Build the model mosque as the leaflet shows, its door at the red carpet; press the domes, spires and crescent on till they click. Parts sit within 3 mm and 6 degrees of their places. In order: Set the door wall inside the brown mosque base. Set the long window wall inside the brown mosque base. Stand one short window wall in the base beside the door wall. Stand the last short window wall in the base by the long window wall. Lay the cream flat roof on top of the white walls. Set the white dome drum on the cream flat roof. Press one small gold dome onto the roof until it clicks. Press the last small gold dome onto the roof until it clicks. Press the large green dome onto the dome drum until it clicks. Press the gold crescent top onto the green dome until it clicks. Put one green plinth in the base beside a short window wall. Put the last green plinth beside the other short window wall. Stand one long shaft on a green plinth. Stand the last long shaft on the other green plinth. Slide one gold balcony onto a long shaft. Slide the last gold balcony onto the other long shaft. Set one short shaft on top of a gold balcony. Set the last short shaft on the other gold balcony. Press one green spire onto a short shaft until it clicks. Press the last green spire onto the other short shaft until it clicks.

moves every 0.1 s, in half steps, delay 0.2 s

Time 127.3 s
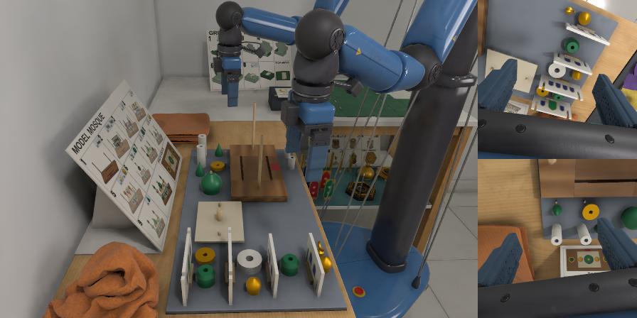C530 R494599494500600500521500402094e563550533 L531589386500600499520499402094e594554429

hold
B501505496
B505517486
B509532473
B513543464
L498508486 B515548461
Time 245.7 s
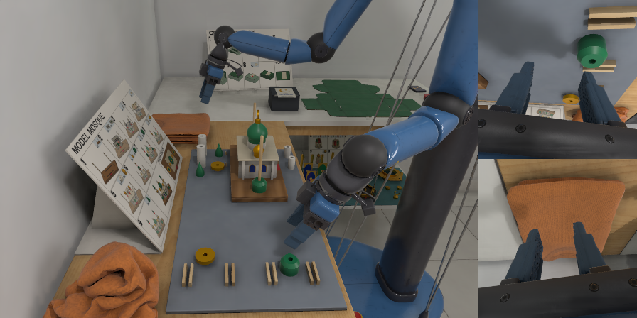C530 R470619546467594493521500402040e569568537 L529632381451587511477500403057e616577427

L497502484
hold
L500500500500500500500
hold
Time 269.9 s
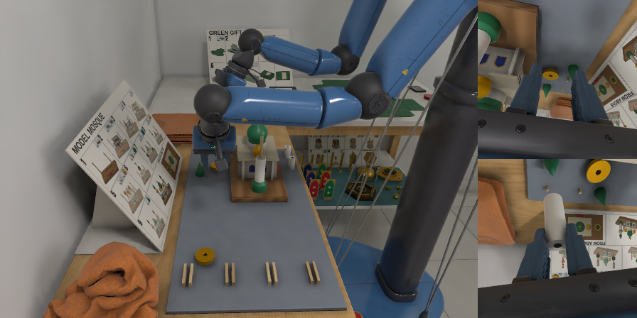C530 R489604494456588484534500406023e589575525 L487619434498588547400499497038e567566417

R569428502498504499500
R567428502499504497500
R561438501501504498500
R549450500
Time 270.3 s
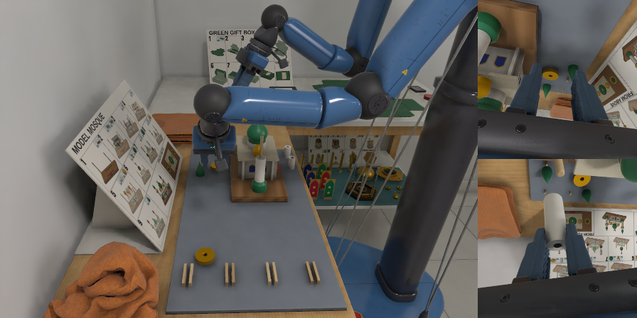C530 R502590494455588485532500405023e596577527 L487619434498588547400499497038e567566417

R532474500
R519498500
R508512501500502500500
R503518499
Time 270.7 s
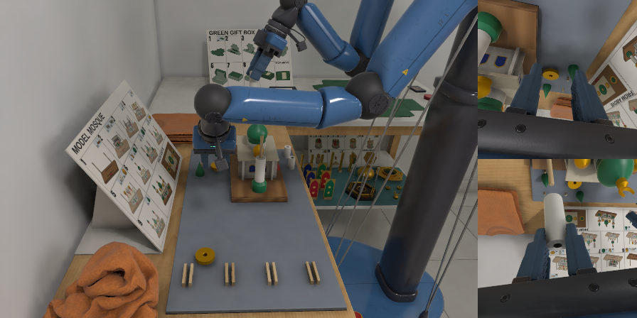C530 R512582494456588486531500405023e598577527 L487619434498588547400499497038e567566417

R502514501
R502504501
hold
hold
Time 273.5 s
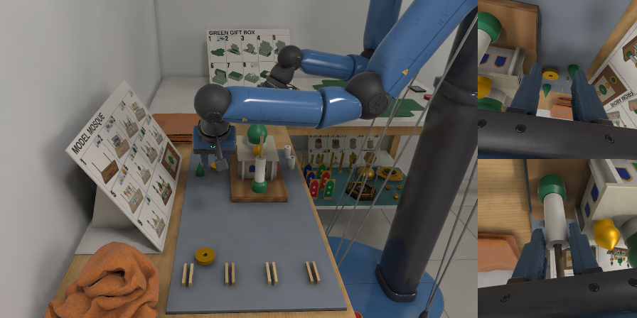C530 R512621495455588486530500404038e613577533 L487619434498588547400499497038e567566417

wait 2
R501482498 L499506515500500500511
R501460498 L500514532
R501434503 L500526555
R504422506 L498534573
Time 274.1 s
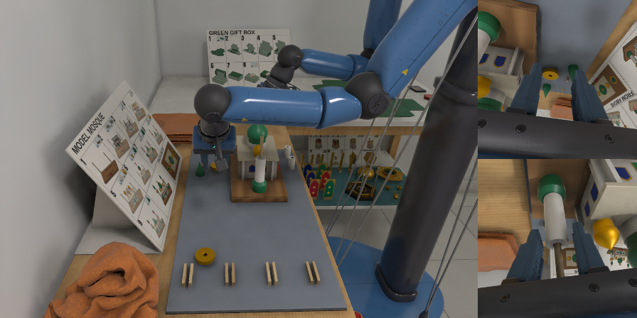C530 R512618494455588486530500404038e612577533 L487620437498588547400499497038e567566418

R525438513499498504500 L498536582
R549466525497496508500 L498538582
R570494536496496511500 L499538584
R581512546496496511500 L500536582
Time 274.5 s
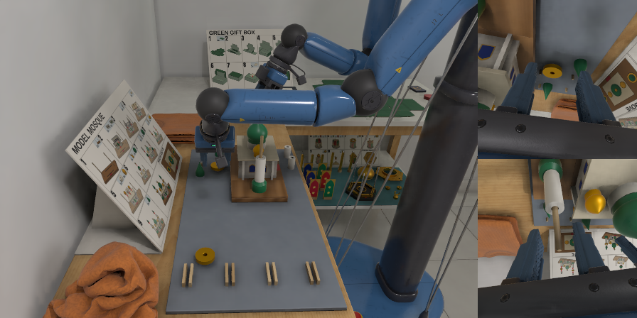C530 R518604497453587485531500405038e617577535 L486629455498588547400500497049e566565425

R576522562499494504500 L498530573
R563526576503494492500 L499524561
R546530587506496483500 L497518541500498500500
R531532591510496476500 L497512522
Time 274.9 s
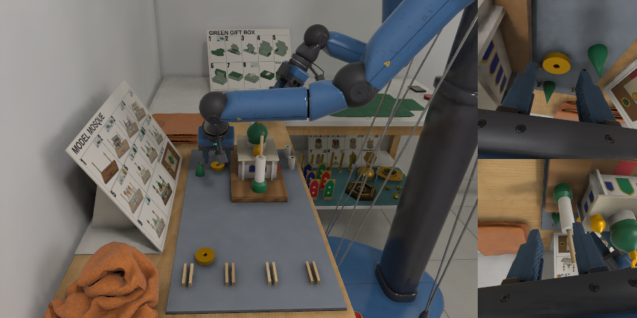C530 R534608511452586482535500406038e640572538 L487636471498588547400499497049e563563431

R520538578510496476500 L499506510
R513544561509496480500
R507540536506498487500
R504528514
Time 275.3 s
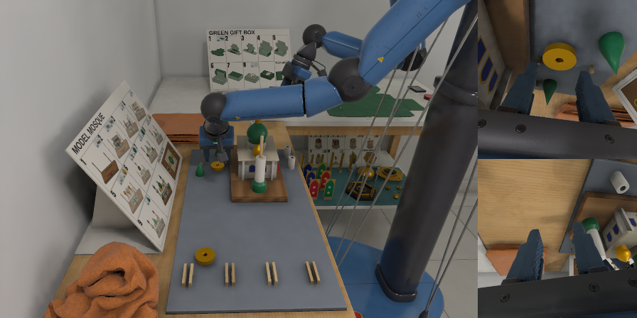C530 R539615526465593485538500407038e638572528 L486638474498588547400500496049e562562433

R503514503
hold
L501500498
hold
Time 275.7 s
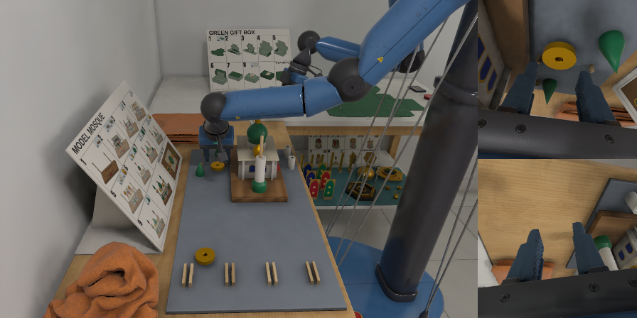C530 R540620530469594487538500408038e638572527 L486637474498588547400499496049e562562432

L500502500
L501510498
L503518497
R500500500 L503520497
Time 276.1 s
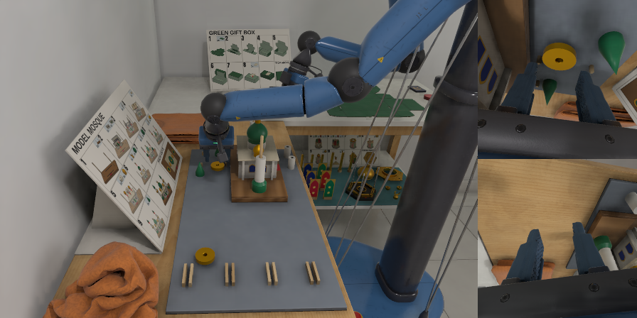C530 R539620529469594487538500407038e638572527 L486638474498588547400500496049e562562432

L501518498
L500514500
L500512500499500502460
L502508501500500500460
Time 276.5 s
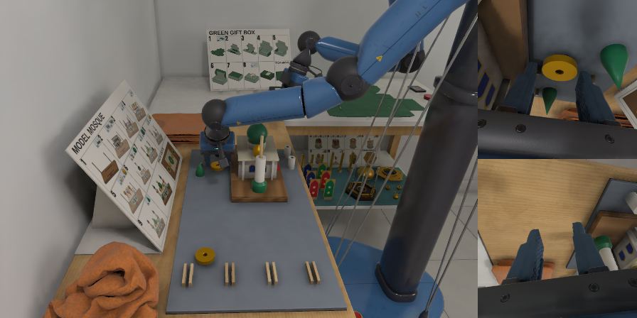C530 R539620529469594487538500407038e638572527 L486643474498588547400499496049e560561433

L500504500500500500460
hold
L500500500500500500460
L500500500500500500490
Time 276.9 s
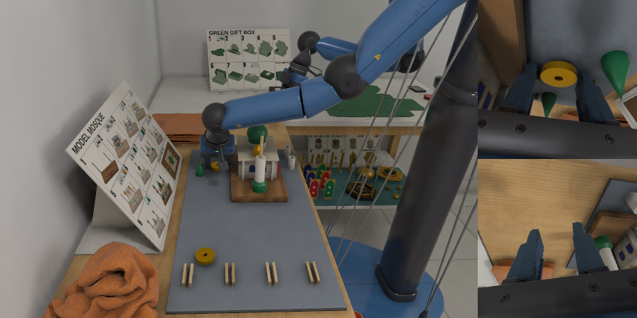C530 R539620530469594487538500407038e638572527 L486644474498588547400499497040e560561433

L500500500500500500490
L500500500500500500490
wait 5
L502482501
L502460501
L500434500
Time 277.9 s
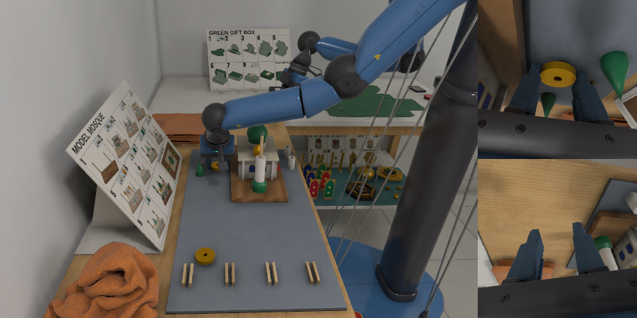C530 R539620530469594487538500407038e638572527 L486642474498588547400499496040e561562432

L499412502
L508404507500498500500
L520406515501496498500
L537418529501492498500
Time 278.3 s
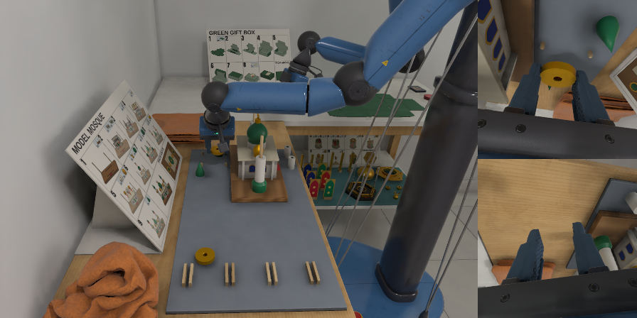C530 R539620529469594487538500407038e638572527 L487625474497588546400498496040e567565432

L550428540501488498500
L557434549500484500500
L559436551502484501500
L559436551503484499500
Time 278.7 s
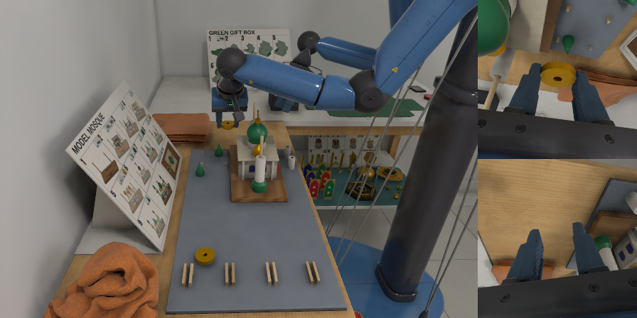C530 R539620530469594487538500407038e638572527 L498606484491589546401498485040e577570433

L557438551501486498500
L552444545501488498500
L543456536501488498500
L530476525500492500500
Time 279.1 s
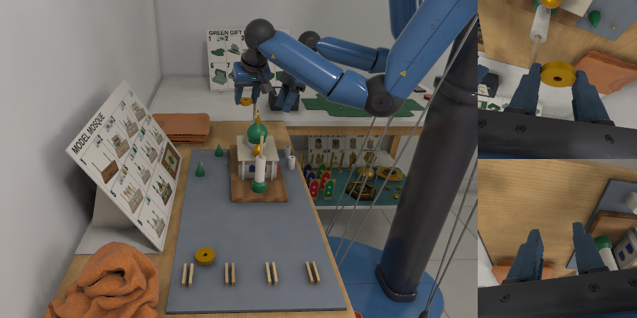C530 R539620530469594487538500407038e638572527 L509594493487588545403499475040e584572436

L518498515500496500500
L508514507
L501520503
L499514502
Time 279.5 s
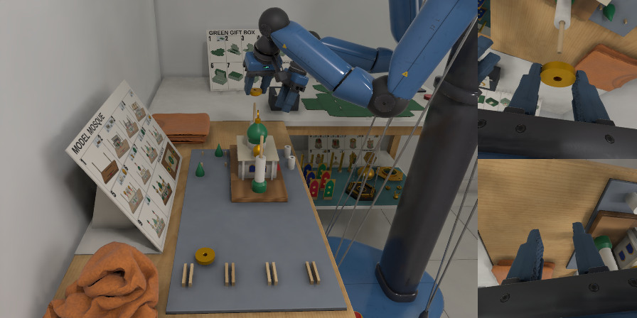C530 R539620530469594487538500407038e638572527 L514594497486588544404499471040e587573436

hold
hold
hold
L500512500
L498524499
